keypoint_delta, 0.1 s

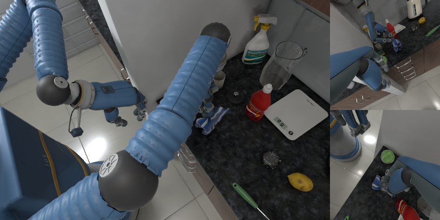R 96 715 385, 31 82 -49, -42 58 70, 0, tips 27 66 198, 42 81 200, 13 81 199, -19 69 90. L -205 703 359, -1 100 0, -86 -1 -52, 36, tips 26 -43 198, 42 -105 200, 11 -106 199, -18 -65 107. Camera 865, -9 87 48, 99 10 0

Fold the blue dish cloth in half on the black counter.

R523478458475530536473523540t503534485i495482492m497485492r500500500 L500500499504500503496500499t500500500m500500501r500500500
